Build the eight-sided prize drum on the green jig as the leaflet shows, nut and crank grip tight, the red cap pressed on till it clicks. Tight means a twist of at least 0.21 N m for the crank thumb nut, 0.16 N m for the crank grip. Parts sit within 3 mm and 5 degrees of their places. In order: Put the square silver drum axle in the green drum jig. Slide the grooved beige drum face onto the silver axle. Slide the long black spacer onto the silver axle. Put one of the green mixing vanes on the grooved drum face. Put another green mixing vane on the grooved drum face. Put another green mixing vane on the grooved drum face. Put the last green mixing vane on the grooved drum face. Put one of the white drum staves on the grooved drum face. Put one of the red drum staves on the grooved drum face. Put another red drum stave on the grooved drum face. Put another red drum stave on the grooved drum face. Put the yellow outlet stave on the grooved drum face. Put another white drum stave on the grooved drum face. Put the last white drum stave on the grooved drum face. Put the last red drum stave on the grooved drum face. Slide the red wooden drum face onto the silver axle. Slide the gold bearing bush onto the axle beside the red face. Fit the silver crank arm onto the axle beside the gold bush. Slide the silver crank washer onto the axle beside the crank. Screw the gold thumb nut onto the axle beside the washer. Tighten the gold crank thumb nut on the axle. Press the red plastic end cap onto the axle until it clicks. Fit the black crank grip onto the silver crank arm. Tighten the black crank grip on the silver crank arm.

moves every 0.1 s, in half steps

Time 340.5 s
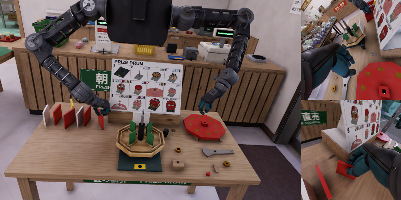C528 R447660496488596524589500545010t515534625i524559626m506559626r490540566e365579516 L588638490500600500585500553016t515469624i524438625m506438625r490460566e630525559

Rt500505500i500493500m500495500
Rt500500499i499498500m500494500
Rt500504499i499496499m500498499
Rt501511497i498495498m500497498r500500499
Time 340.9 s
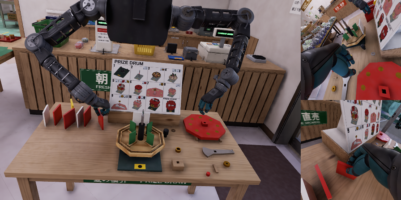C528 R447660496488596524589500545005t515534625i524555626m506555626r490540566e365579516 L588638490500600500585500553016t515469624i524438625m506438625r490460566e630525559

Rt502517495i499493497m499496497r500500497
Rt502517494i498492497m499494497
Rt501517494i498491496m499492496r500500497
Rr500500497
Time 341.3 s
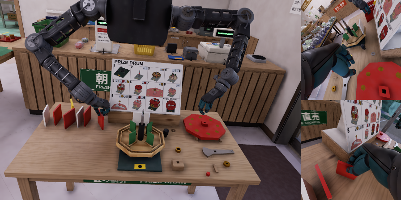C528 R447660496488596524589500545003t515537624i524555626m506556626r490540563e365579516 L588638490500600500585500553016t515469624i524438625m506438625r490460566e630525559

Rt502516495
Ri498491497r500500497
hold
R500492500r500501497
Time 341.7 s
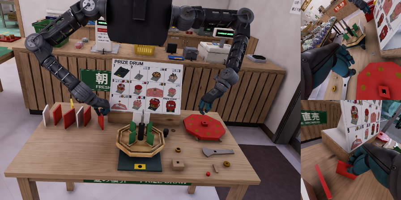C528 R447660496488596524589500545003t515537625i524555626m506555625r490540559e365579516 L588638490500600500585500553016t515469624i524438625m506438625r490460566e630525559

R500476500
R503450499
R508422498500498500500r500501499
R523404497500494500500
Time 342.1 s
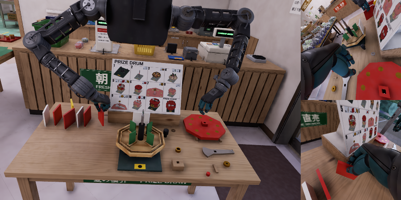C528 R448651496488596524589500545003t515537625i524555626m506555625r490541557e363576516 L588638490500600500585500553016t515469624i524438625m506438625r490460566e630525559

R540398498501490498500
R564408501503488499500r499501499e526506455
R584422503503488499500
R602438504500488500500
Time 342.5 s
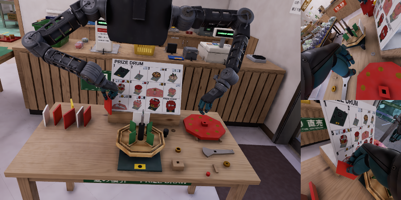C528 R459632496486596524585499552003t515537625i524555626m506555625r489543556e367576508 L587638490500600500585500553016t515469624i524438625m506438625r490460566e630525559

R608450506500488500500
R613462509502488501500
R614472507503488499500
R617480506501488498500
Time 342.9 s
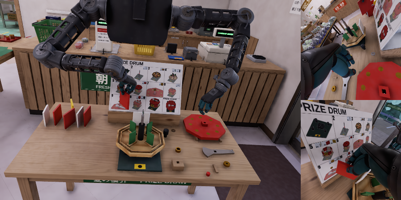C528 R482623498484596523581499559003t515537625i524555626m506555625r489543556e387585495 L588638490500600500585500553016t515469624i524438625m506438625r490460566e630525559

R618486504501488498500
R620494501498488499500
R619500495498488499500
R617508490501488498500
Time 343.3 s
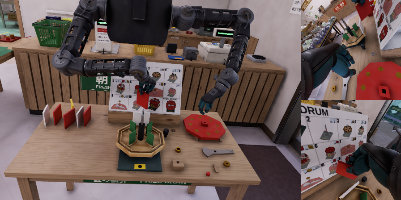C528 R506622498482596522575499566003t515537625i524555626m506555625r489543556e412588487 L588638490500600500585500553016t515469624i524438625m506438625r490460566e630525559

R613518481501488498500
R600532468499490497500
R577548455498492499500
R542562441498494499500
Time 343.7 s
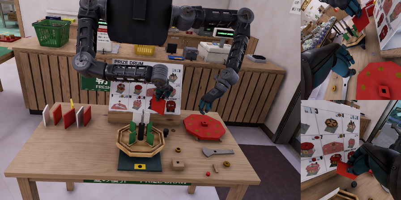C528 R526628492481596521570498572003t515537625i524555626m506555625r489543556e435587484 L588638490500600500585500553016t515469624i524438625m506438625r490460566e630525559

R506570434e529488494
R483564441e502484485
R477546456e491486483
R485526475e492492490
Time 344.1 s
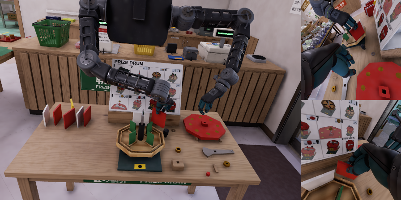C528 R526640481481596521569498573003t515537625i524555626m506555625r489543556e438584482 L587638490500600500585500553016t515469624i524438625m506438625r490460566e630526559

R492510490
hold
hold
hold
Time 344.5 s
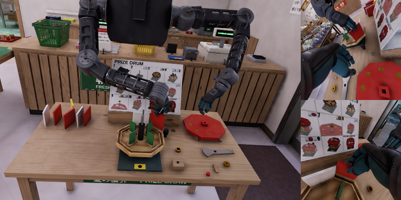C528 R525641480481596520569498573003t515537625i524555626m506555625r489543556e438583482 L588638490500600500585500553016t515469624i524438625m506438625r490460566e630526559

R498506496
R493510491501500503500
R492512490
R493508491
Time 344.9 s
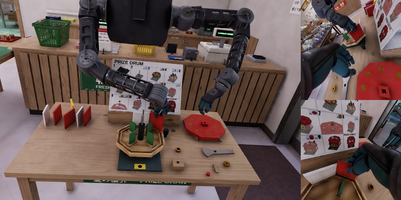C528 R523643478480596521569499573003t515537625i524555626m506555625r489543556e438583482 L588638490500600500585500553016t515469624i524438625m506438625r490460566e630526559

R496506495499500502500
hold
R500504500
R500506500
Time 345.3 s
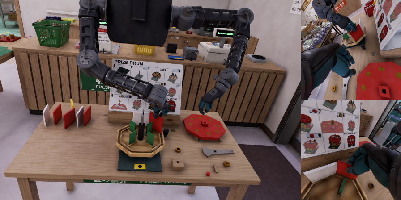C528 R523644478479596520569500573003t515537625i524555626m506555625r489543556e438583482 L588638490500600500585500553016t515469624i524438625m506438625r490460566e630526559

R500510500
R502512501
R502512501
R500510500e502494497
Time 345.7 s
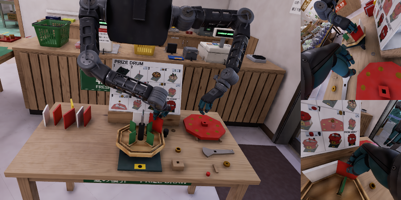C528 R523646478479596520569499573003t515537625i524555626m506555625r489543556e439584482 L588638490500600500585500553016t515469624i524438625m506438625r490460566e630526559

Re500492493
Rt501516494m500493497
hold
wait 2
Rt500512496i499493497m500495497
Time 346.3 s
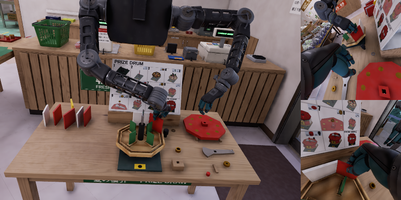C528 R523647478479596520569499573003t515537625i524555626m506555625r489543556e439583481 L588638490500600500585500553016t515469624i524438625m506438625r490460566e630526559

Rt500504499i500498499m500498499
Rt500499500i500501500m500501500
Rt500497500i500503500m500503500
Rt500495500i500505500m500505500
Rt500490499i499512499m500510500r500498504
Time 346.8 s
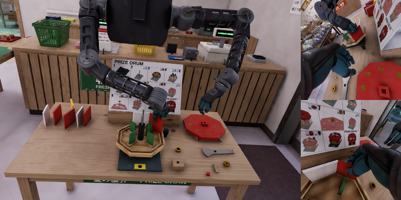C528 R523647478479596520569500573012t515533625i524559626m507560625r489543556e439583481 L588638490500600500585500553016t515469624i524438625m506438625r490460566e630526559

Rt500494500i499509500m500507500r501497506
Ri499505500r501497507
R500498500r500500506
R500484500t500501500i500499500
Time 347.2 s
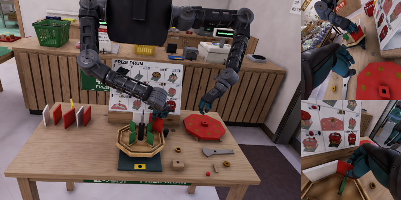C528 R523647478479596520569500573023t515528625i523566626m507565625r490540564e439583481 L588638490500600500585500553016t515469624i524438625m506438625r490460566e630526559

R498468499r500501503
R486450501
R466442503500504500500
R433450507500512500500
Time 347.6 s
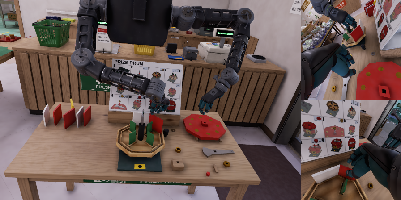C528 R519636478480596520570500571022t515528625i523566626m507565625r490540566e433582479 L588638490500600500585500553016t515469624i524438625m506438625r490460566e630526559

R405466512500520500500
R385482514502528501500
R381488513503534499500e350498535
R380494515502538501500
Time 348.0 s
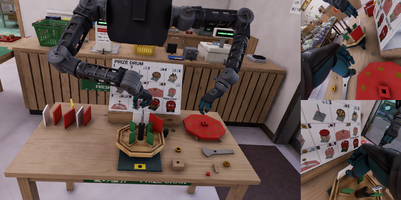C528 R496632481485596524583499555022t515528625i523566626m507565625r490540566e406583483 L588638490500600500585500553016t515469624i524438625m506438625r490460566e630526559

R380496515500538500500
R380500515500536500500
R378500514500536500500
R378502514502538501500
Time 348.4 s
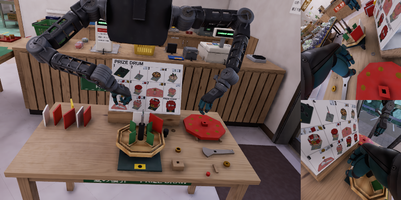C528 R475632483491596526594499535022t515528625i523566626m507565625r490540566e377578497 L588638490500600500585500553016t515469624i524438625m506438625r490460566e630526559

R380504515502538501500
R380506515500536500500
R380506515500536500500
R380508515500536500500
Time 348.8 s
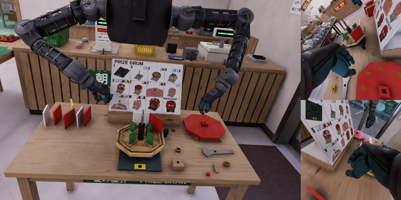C528 R448633486499596528600499506022t515528625i523566626m507565625r490540566e356564515 L588638490500600500585500553016t515469624i524438625m506438625r490460566e630526559

R380510515500538500500
R380512515500538500500
R380516515500536500500
R382524514500534500500
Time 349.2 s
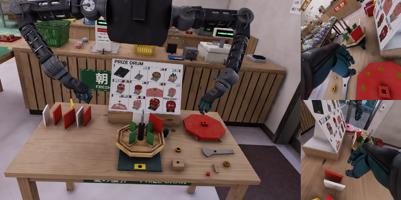C528 R423636489506596527598499480022t515528625i523566626m507565625r490540566e346542530 L587638490500600500585500553016t515469624i524438625m506438625r490460566e630526559

R388532513499530502500
R405548512499520502500
R425560509500510500500
R457558507
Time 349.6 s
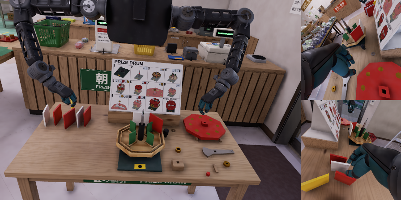C528 R405646491510596525595499467022t515528625i523566626m507565625r490540566e344534534 L588638490500600500585500553016t515469624i524438625m506438625r490460566e630526559

R482546503
R497526501
hold
hold
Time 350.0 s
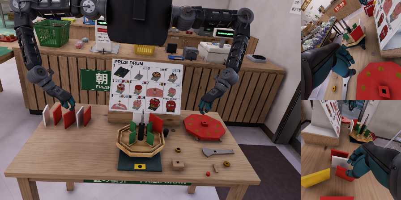C528 R404650491510596526595499468022t515528625i523566626m507565625r490540566e345538534 L588638490500600500585500553016t515469624i524438625m506438625r490460566e630526559

hold
hold
hold
R500510500
R499522502
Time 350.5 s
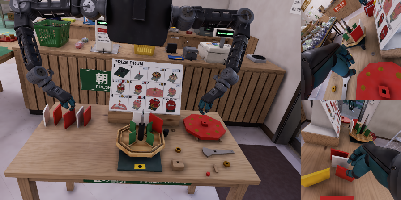C528 R404651491509596525595499468022t515528625i523566626m507565625r490540566e345538534 L587638490500600500585500553016t515469624i524438625m506438625r490460566e630526559

R501534503
R500538500
R500534500
R500526500
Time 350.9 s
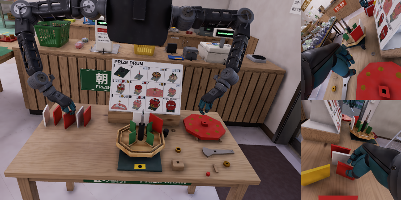C528 R404659491510596526595499468022t515528625i523566626m507565625r490540566e346544532 L588638490500600500585500553016t515469624i524438625m506438625r490460566e630526559

R500516500
hold
hold
Rt500506500i500494500m500495500
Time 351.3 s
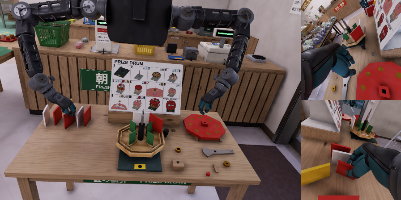C528 R404660491509596526595499468022t515528625i523565626m507565625r490540566e346546532 L588638490500600500585500553016t515469624i524438625m506438625r490460566e630526559

hold
Rt500506500i500493500m500495500
Rt500505500i500493500m500495500
Rt500505500i500493500m500495500
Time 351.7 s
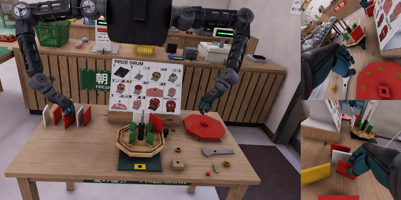C528 R404660491509596525595499468007t515536625i524557626m507558625r490540566e346546532 L588638490500600500585500553016t515469624i524438625m506438625r490460566e630526559

Rt500505500i500493500m500495500
Rt500501499i500498499m500494500
Rt500504498i499495498m500499499
Rt501510497i499493497m499497498r500500499
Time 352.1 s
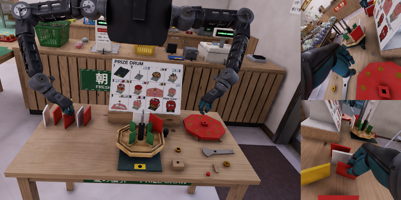C528 R404660491509596525595499468005t515534625i524553626m507554626r490540566e346546532 L588638490500600500585500553016t515469624i524438625m506438625r490460566e630526559

Rt502518494i499494497m499497497r500500497
Rt503521493m499494497
Rr500500497
R500492500t504518494r500500497
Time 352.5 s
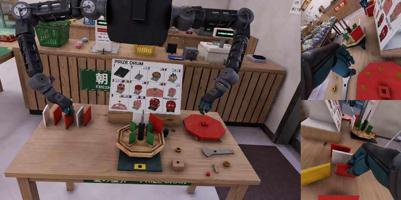C528 R404660491509596526595499468003t513535625i524551626m506555625r490541563e346546532 L588638490500600500585500553016t515469624i524438625m506438625r490460566e630526559

R499480497i498495497
R502468478r500500497
R509466449500502500500
R521472422500504500500r500501497
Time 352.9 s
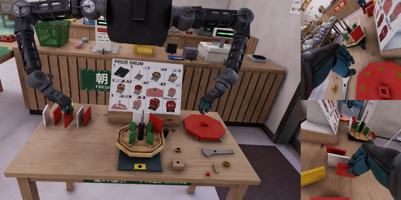C528 R405654485510596525594499467003t513535625i523551626m506555625r490541559e346544532 L587638490500600500585500553016t515469624i524438625m506438625r490460566e630526559

R533480401500510500500e513538466
R546486395502512501500
R554486392502514501500t505518494r500501498
R563486400500516500500
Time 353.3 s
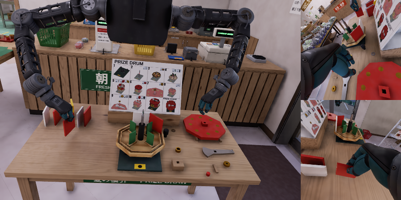C528 R415651464512596526591500459003t513535625i523551626m506555625r490542557e349553524 L588638490500600500585500553016t515469624i524438625m506438625r490460566e630525559

R571484407499516502500
R578482414499516502500
R584480417499516502500e534532441
R590480425500516500500
